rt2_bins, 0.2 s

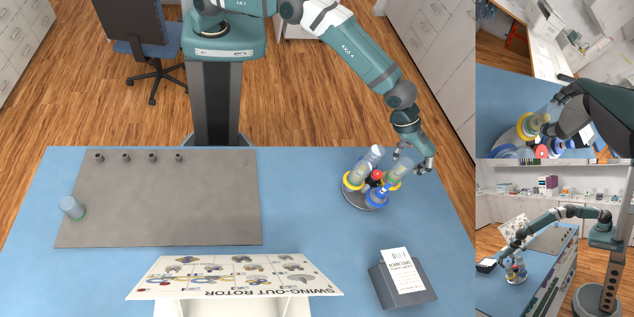R 588 592 180, 5 2 -100, 66 75 5, 41, tips 15 19 124, 21 74 125, 4 76 125. Base. Camera 1039 51 862, -56 5 -83, 2 100 4

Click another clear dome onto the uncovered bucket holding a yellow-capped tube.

0 127 128 125 128 128 128 185 128 128 128 128 128 128 128 128 128 128 128 128
